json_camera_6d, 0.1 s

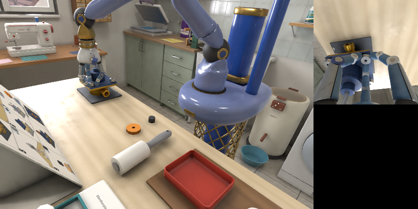R -280 -96 814, -6 88 48, -100 -4 -5, 24, tips 0 -20 147, 18 10 147, -18 10 147. Base. Camera 410, 6 -88 -48
{"arm": {"position": [-0.280, -0.096, 0.814], "rotation": [0.019, 0.478, -0.878, -0.998, -0.045, -0.046], "gripper": 0.024, "thumb": [0.000, -0.020, 0.147], "index": [0.018, 0.010, 0.147], "middle": [-0.018, 0.010, 0.147]}, "base": [0.000, 0.000, 0.000]}

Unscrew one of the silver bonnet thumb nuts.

{"arm": {"position": [-0.280, -0.096, 0.814], "rotation": [0.020, 0.478, -0.878, -0.998, -0.044, -0.047], "gripper": 0.007, "thumb": [0.000, -0.013, 0.145], "index": [0.013, 0.007, 0.145], "middle": [-0.012, 0.006, 0.144]}, "base": [0.000, 0.000, 0.000]}
